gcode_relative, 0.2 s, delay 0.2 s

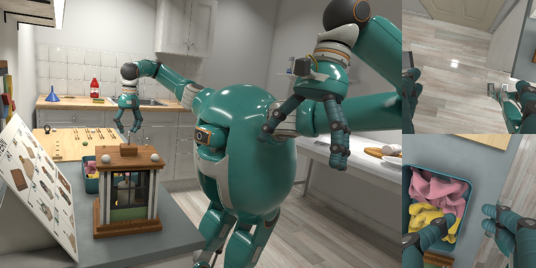R 303 -339 180, 0 0 -100, -99 -14 0, 35, tips 0 -27 145, 12 25 147, -12 25 146. L 325 453 338, 30 0 -95, 0 -100 0, 126, tips 0 75 145, 12 -74 147, -12 -74 147. Base. Camera 738 708 451, -60 -77 -23, -80 59 10

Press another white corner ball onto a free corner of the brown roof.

T1 G91 G1 X-15.6 Y-47.1 Z-12.0 A-0.2 B-0.2 C-9.9 S34.6
